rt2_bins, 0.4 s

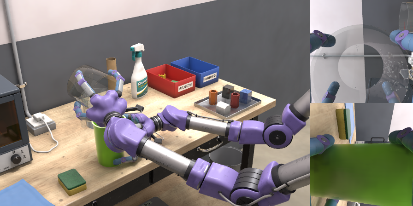R 813 -12 985, 64 77 -6, 57 -42 71, 142, tips 0 -80 179, 83 -4 179, -3 82 179, -73 3 179. L 860 -33 1175, 67 -72 17, -37 -53 -76, 148, tips 0 83 178, 75 -3 178, 2 -85 179, -83 0 179. Camera 260 1030 1709, 30 -84 -44, -94 -33 -1

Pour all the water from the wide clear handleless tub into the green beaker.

0 128 128 128 128 128 128 92 128 129 127 127 128 128 127 126 128 128 128 127 126 129 130 126 120 129 81 128 128 128 128 128 128 128 128 128 128 128 128
